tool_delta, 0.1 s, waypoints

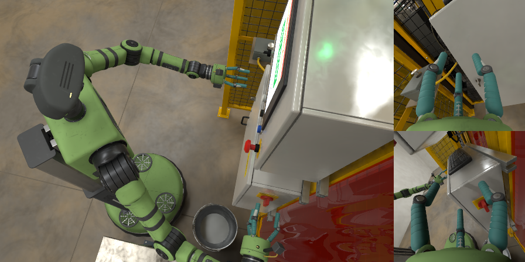R 185 955 98, 29 12 95, 96 -1 -29, 81. L 180 1083 665, 98 0 -22, -22 0 -98, 56. Camera 2163, -3 93 36, 100 3 0

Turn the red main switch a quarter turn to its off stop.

R460500505500499500500 L460500500
